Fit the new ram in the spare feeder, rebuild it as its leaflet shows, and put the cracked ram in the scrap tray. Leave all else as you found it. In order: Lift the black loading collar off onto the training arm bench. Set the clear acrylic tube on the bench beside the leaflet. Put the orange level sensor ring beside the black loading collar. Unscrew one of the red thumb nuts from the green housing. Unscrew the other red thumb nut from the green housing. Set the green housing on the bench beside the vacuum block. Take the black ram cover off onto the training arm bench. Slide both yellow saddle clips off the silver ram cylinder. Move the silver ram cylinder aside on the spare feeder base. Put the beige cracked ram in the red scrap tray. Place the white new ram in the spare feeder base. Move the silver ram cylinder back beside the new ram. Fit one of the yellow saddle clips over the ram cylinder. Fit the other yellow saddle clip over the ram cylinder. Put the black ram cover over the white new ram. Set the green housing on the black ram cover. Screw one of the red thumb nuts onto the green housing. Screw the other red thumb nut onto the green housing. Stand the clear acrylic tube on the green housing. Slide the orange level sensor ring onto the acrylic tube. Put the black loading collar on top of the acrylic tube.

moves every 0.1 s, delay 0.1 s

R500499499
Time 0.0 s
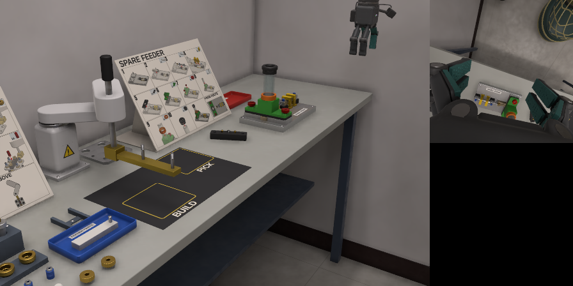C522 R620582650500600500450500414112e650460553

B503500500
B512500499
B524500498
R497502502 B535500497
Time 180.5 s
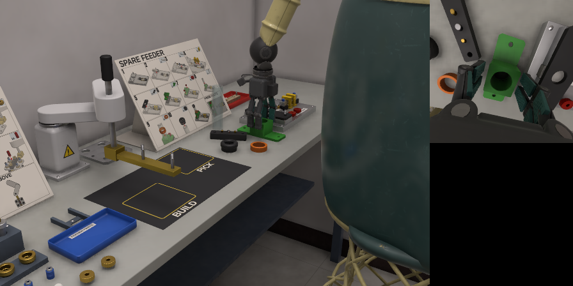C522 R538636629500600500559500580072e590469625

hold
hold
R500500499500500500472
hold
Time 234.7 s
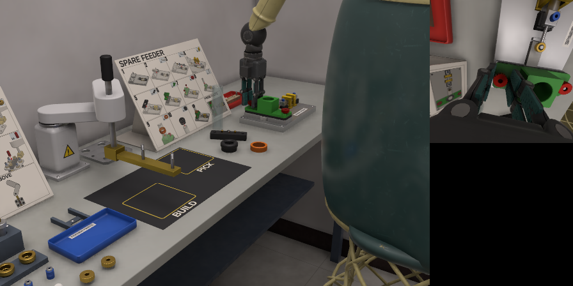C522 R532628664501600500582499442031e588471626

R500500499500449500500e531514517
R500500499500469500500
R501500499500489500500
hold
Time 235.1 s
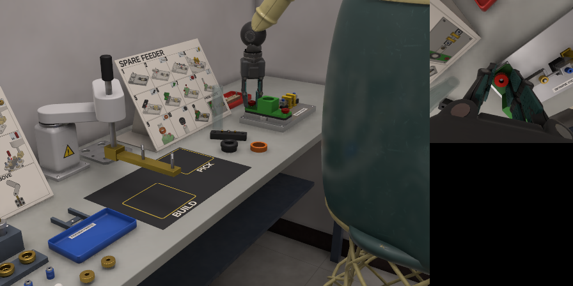C522 R532628664500600500600500508031e600477634

hold
R501499499500501500484
hold
hold
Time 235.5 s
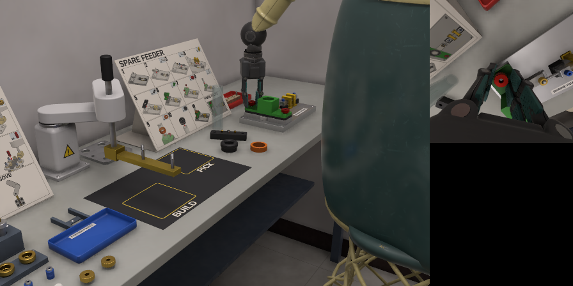C522 R532628664500600501600500509030e600477634

hold
R501500499500504500500
R501500499500524500500
R501500499500545500500
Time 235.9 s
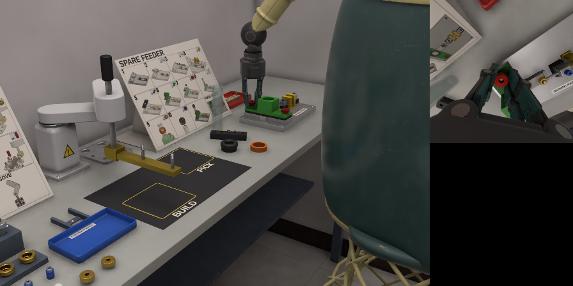C522 R532628664500600500600500503024e598475632

R501500499500555500500
R501500499500557499500
R501500499500557499500
R501500499500557499500
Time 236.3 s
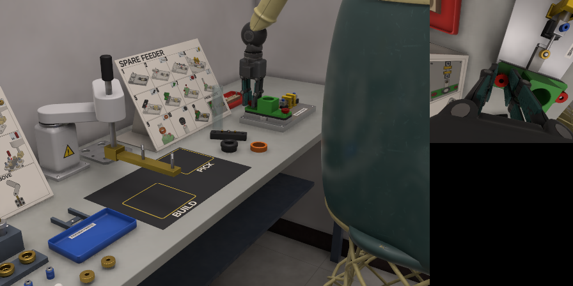C522 R532628664500600500579500439024e588471626

R501499499500557499500
R501499499500556499500
R501499499499556499500
R501499499499557499500
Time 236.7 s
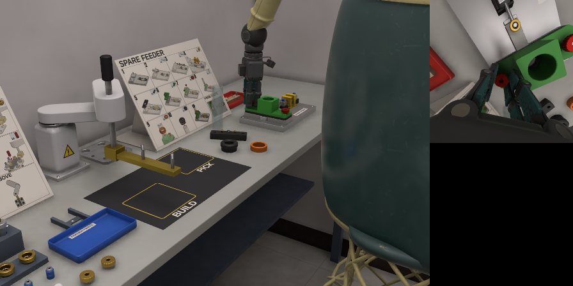C522 R532628664500600500508500400024e573468618

R501499499500557499500
R501499499500557499500e463501477
R501499499500557499500
R501499499500557499500
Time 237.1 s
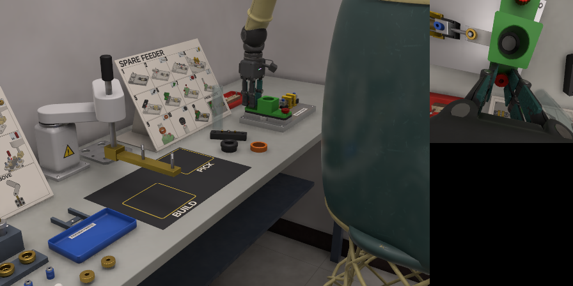C522 R532628664500600500431500427024e560467609

R501499499500557499500
R501499499500556499500
R502499499500557500500
R502499499500557500500e463514475
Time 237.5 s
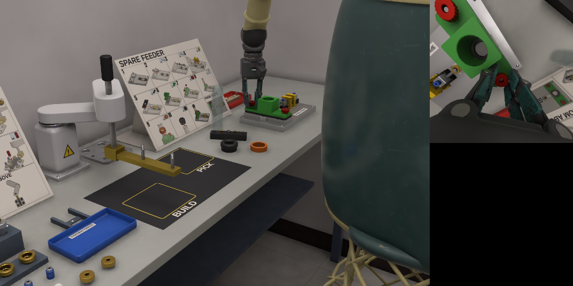C522 R532628664500600500400500502024e546470600

R502499499500556499500
R501499499500557499500
R501499499500557499500
R502499499500557499500
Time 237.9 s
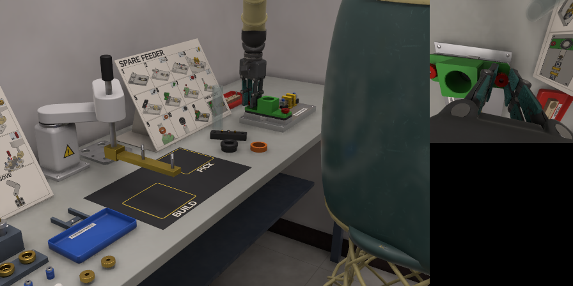C522 R532629664499600500435499576024e532476590

R502499499500557499500
R501499499500556499500e468525477
R501499499500556499500
R501498499500553499500
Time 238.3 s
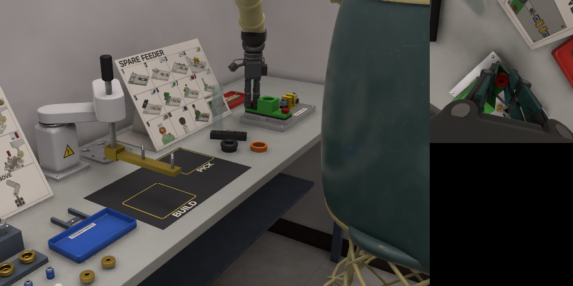C522 R532629664499600500512500599024e519485581

R501499499500534499500e485517488
R501499499500513500514
R502499499500503500507
R501500500
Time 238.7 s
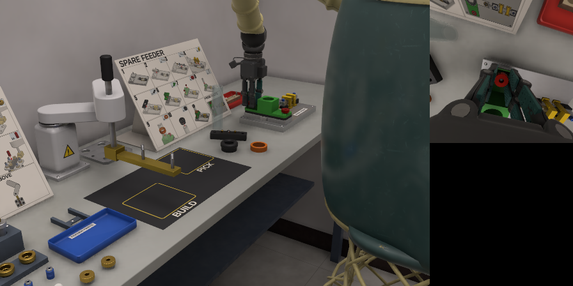C522 R532629664499600501559500581030e513491576

hold
R499500500500496499500
R500499500500477500500e506493505
R500499500500456500500
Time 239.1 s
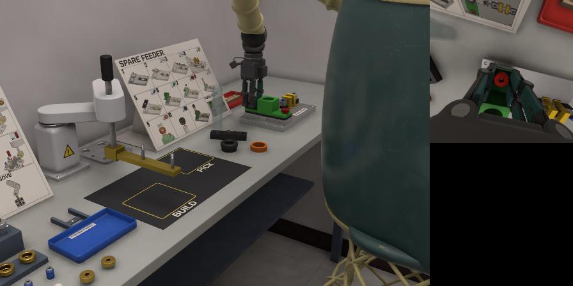C522 R532629664500600500557500582031e513491576

R500500500500447500500
R500500500500445500500
R500499499500444500500e527479519
R502499499500445500500
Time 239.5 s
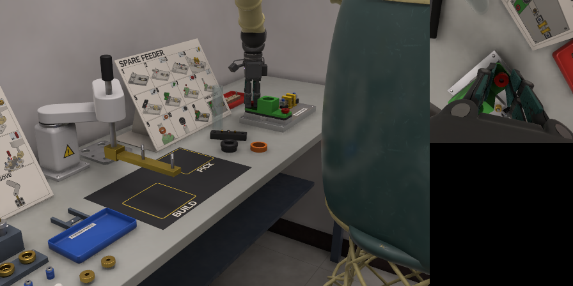C522 R532629664500600500488500599031e522483583

R502499499500445500500
R501499499499444500500
R501500499499445500500
R500499500500445501500
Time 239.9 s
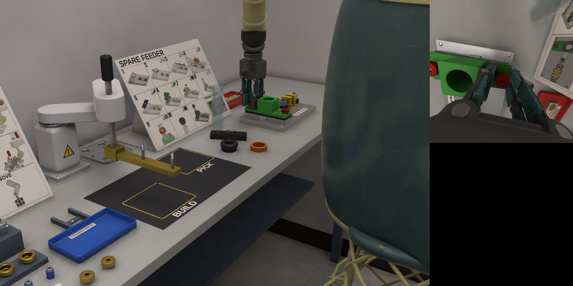C522 R532629664500600500418500557031e535475592

R500499500500445501500e533488522
R501500499500445500500
R502500499500445500500
R502500499500444500500
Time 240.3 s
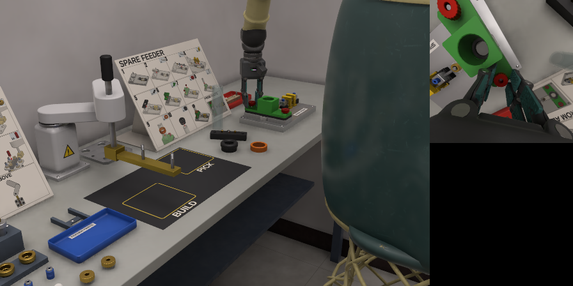C522 R531628664500600500402500478030e548469601

R501499500500444500500
R500499500500445500500
R499500500500445500500
R500500500500445500500
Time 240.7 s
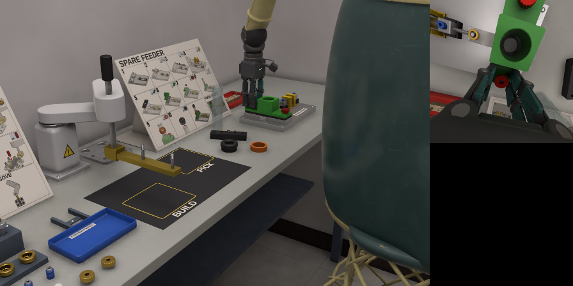C522 R532629664501600500451500413031e562467611

R500500500500445500500
R500499499499445500500
R501500499499445500500
R502501499500446501500e532507519
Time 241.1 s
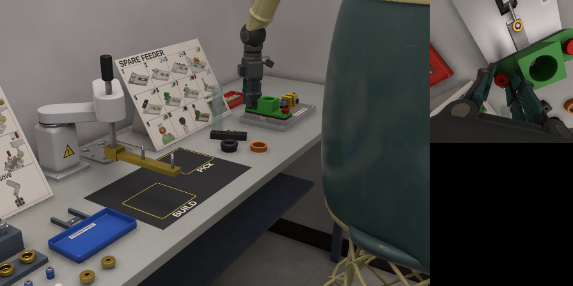C522 R531628664501600500542499409031e580469622

R502500499500445501500
R500499499500445500500
R499499499500445500500
R500500500500449500500
